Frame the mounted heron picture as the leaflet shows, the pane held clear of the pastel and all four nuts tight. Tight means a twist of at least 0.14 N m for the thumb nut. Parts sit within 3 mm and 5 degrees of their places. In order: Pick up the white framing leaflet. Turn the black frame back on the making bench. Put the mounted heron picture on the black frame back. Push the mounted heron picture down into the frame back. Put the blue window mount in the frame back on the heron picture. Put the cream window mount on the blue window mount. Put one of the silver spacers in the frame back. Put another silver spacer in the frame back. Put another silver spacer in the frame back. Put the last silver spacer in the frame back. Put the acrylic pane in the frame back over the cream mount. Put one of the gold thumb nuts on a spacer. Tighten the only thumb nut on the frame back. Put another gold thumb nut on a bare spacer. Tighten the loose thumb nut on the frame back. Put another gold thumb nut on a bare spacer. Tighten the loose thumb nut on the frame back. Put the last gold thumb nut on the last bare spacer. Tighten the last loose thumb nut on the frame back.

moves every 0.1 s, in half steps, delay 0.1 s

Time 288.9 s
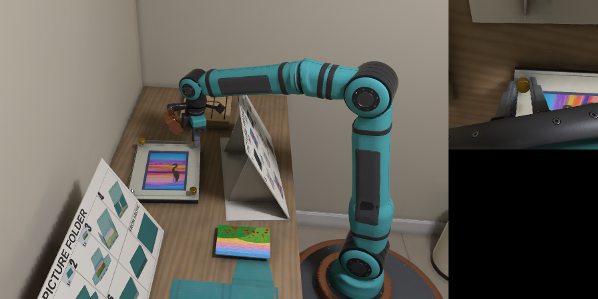C537 R487737569501600501524500403021

R502498498500546502500
R502498498500530500500
R502498498500516500500
hold
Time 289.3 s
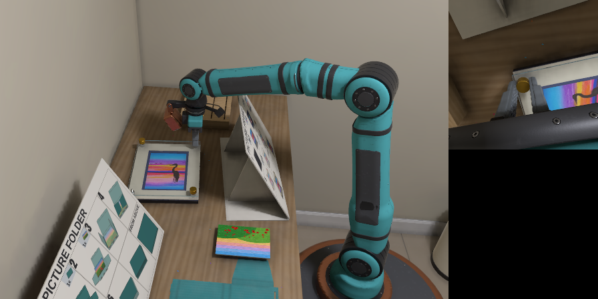C537 R487737569500600501500501400021

hold
hold
R504496500500514500500
R504496500500524500500
R504496500500530500500
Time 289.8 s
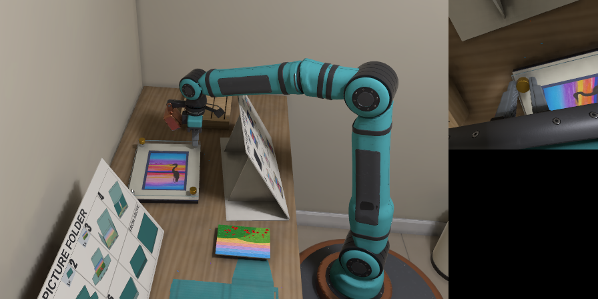C537 R487737569500600501497501400021

R502496500500528500500
R502496500500522500500
R502496500500516500500
hold
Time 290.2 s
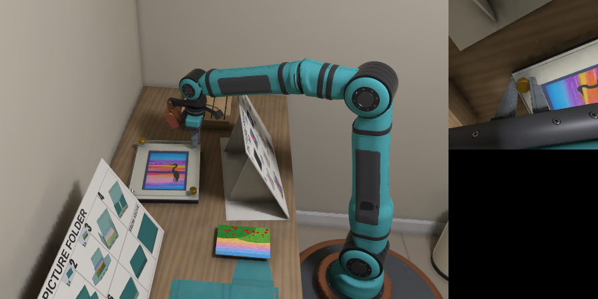C537 R488737569501600500482501402021

hold
hold
hold
R502496500500500502514
R502496500500500502512
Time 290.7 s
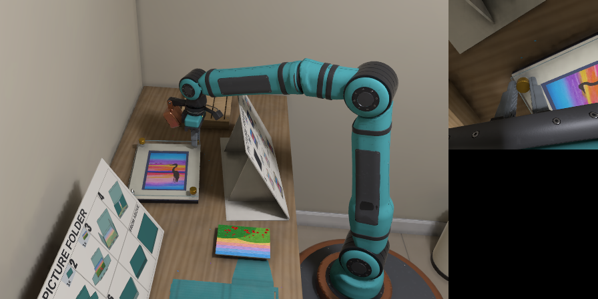C537 R488737569501600500479501402021

hold
hold
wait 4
R502472498
R498444492500502500505
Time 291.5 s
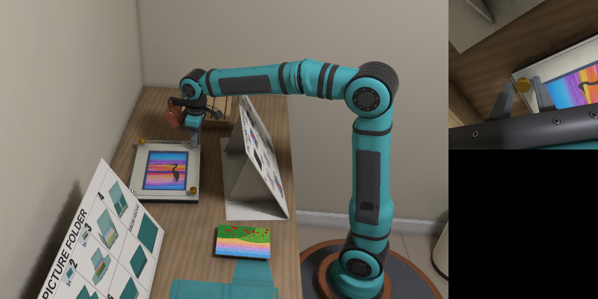C537 R488737569500600501479501402033

R488422464498508498500
R472420430494516499500
R457434395491522498500
R447452375489528499500
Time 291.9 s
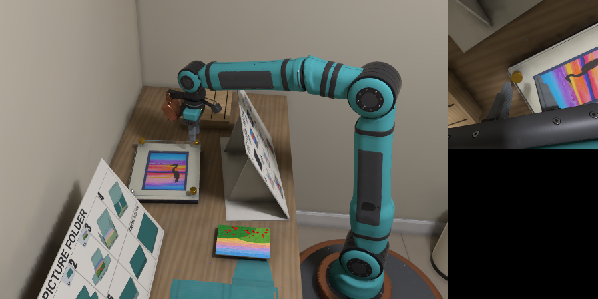C537 R486727565500600500475500403038

R442468365489530497500
R437476361487532498500
R434486356486532497500
R433492352486532497505
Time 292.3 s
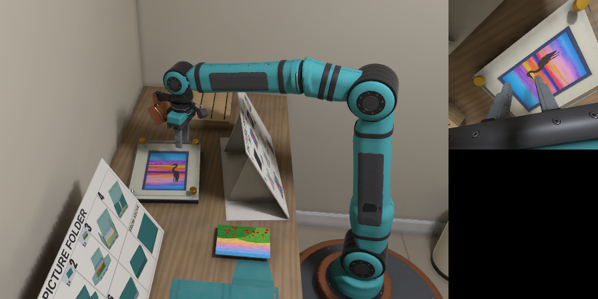C537 R476721544501600494460495408038

R435498354486532498500
R438500354487530498500
R436508354486530497497
R436514352486530497500
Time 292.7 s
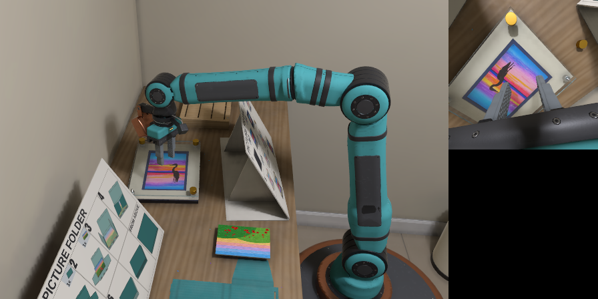C537 R465720520501599487444490418043

R438526352488530497500
R443534356487528497500
R450548374490524498500
R460558397492518500500
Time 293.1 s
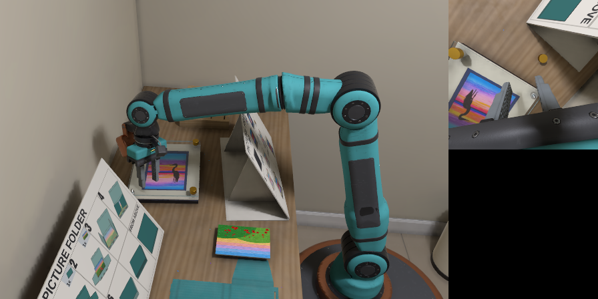C537 R455724497501598481431486429040

R475562434
R489556465
R498540487499502501500
hold
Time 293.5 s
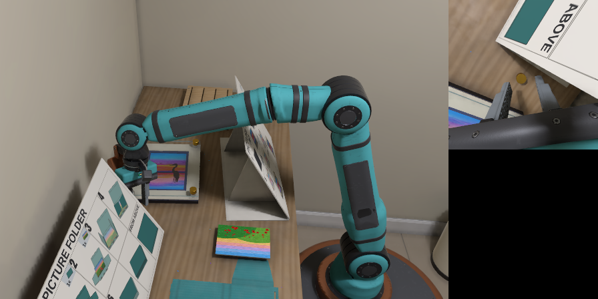C537 R449733483500597477426485434040

hold
hold
R502498501
hold
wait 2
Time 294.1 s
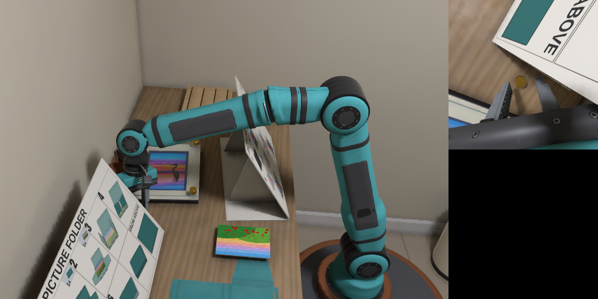C537 R449737483499597477426484435040

R500514503
R500532506
R500546506
R502544504
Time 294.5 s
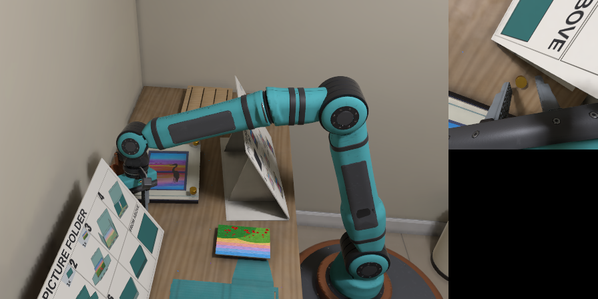C537 R449740484499597477426484435040

R503530503
hold
hold
R503498500500500500460
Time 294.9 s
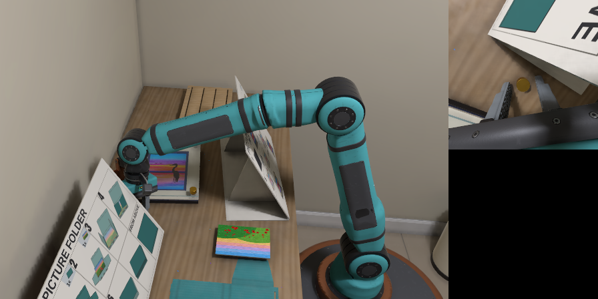C537 R449745484499597477426484435040

hold
hold
hold
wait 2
R502472501
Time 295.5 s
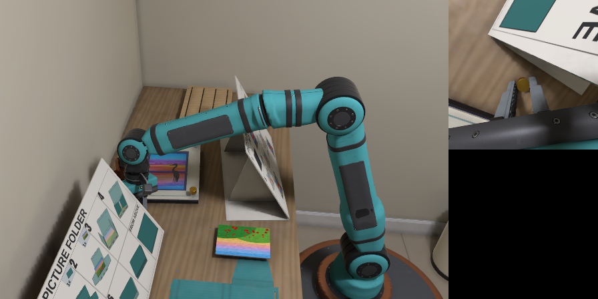C537 R449745484499597477426484435021

R499446507500502500500
R495418530501510498500
R493402557502518494500
R483398585506530490500
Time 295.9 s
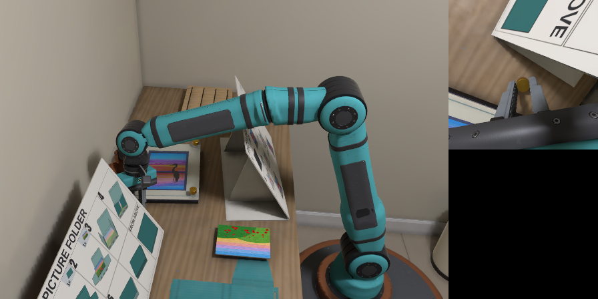C537 R448737486499597477424485437021

R477402602510538485500
R469432604511542481500
R468466594512538482500
R472508565508526486500
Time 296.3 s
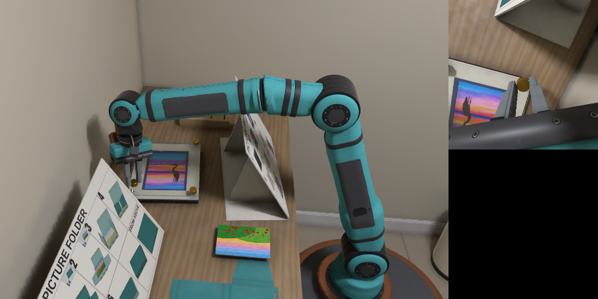C537 R444723502503598482412494453021

R484532537
R494532513
hold
R502504501502502501500
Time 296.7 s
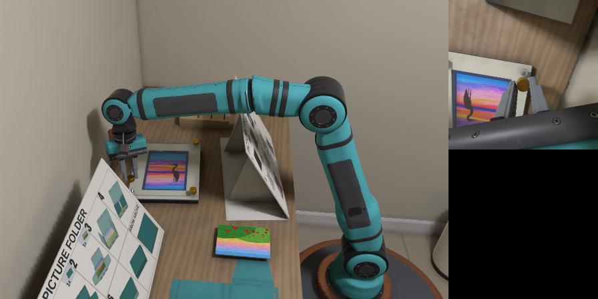C537 R441727508506598484408500461021

hold
hold
hold
R503508493
R505520487
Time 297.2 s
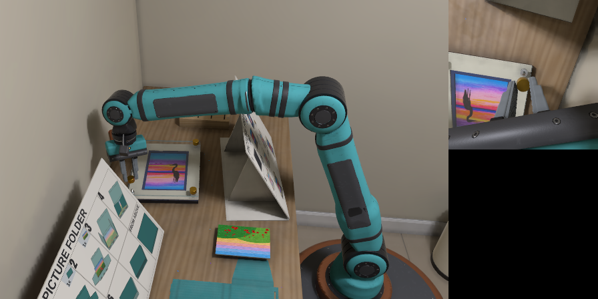C537 R441727509506599484408500462021

R506526485
R506524490
R505516493
hold
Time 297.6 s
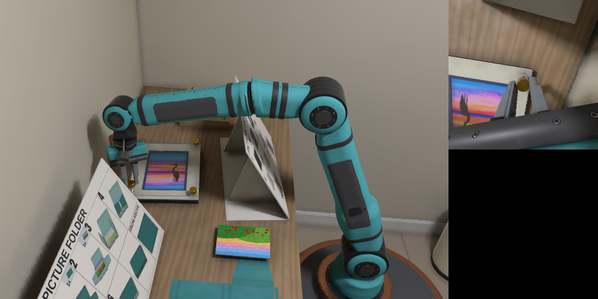C537 R441731507506599484408500462021

hold
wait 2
R502498501
R503500499
R503502499
